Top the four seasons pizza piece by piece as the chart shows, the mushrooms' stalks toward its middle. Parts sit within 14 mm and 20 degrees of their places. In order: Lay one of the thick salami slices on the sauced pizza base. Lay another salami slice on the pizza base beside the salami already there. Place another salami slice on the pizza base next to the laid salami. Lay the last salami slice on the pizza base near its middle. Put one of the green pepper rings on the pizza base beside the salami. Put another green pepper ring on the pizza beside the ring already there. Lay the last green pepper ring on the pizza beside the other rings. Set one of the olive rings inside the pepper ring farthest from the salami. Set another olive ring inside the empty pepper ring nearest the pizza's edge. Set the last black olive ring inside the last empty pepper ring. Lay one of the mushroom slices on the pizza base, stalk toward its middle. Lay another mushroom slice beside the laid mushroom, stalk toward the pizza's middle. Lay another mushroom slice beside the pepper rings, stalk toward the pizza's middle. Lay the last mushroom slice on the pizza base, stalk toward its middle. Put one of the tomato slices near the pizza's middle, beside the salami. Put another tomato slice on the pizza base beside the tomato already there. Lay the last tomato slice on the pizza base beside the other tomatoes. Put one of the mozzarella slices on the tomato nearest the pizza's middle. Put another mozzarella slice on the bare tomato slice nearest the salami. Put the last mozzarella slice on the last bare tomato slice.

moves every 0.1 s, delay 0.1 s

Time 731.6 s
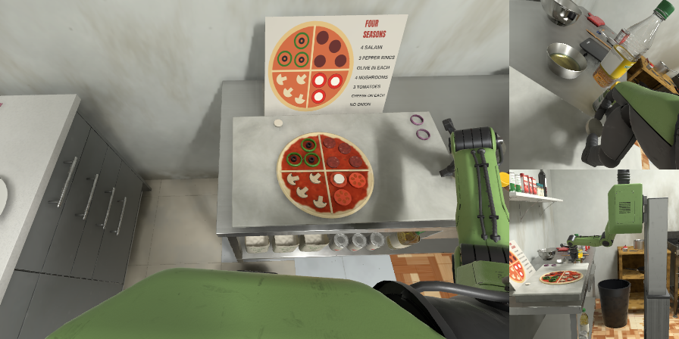C562 R646661331500600500600500500014t517526606i518566608m506544565r490542558e596609260

R482494499500498500500
R480494500500496500500
R478495500500494500500
R475496500500492500500
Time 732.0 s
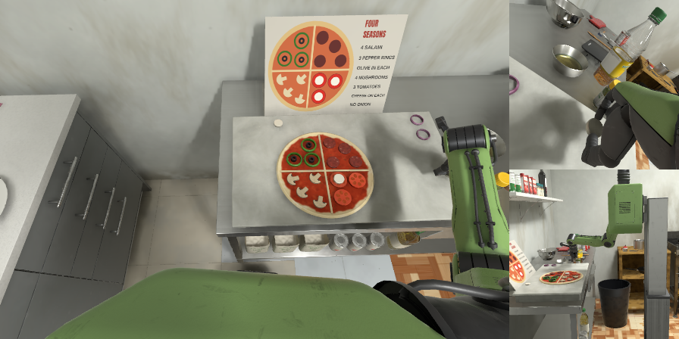C562 R638658331500600500600500503014t517526606i518566608m506544565r490542557e595610257

R473497499499491500500
R471497498499489500500
R469498498500487500500
R468499499500486500500
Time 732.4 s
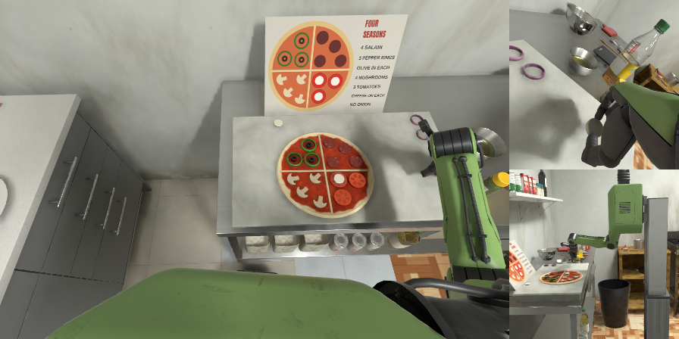C562 R627656330500600500598500517014t517526606i518566608m506544565r490542557e593614252

R469499500500485500500
R470500500500484500500
R469502500500484501500
R468501499500485501500
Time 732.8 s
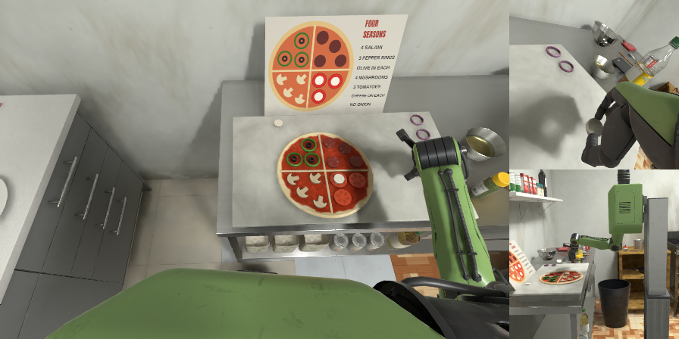C562 R612655330500600500591500542014t517526606i518566608m506544565r490542557e589618244

R467500498500485501500
R467500498500484500500
R470500499500485500500
R472500499500486500500
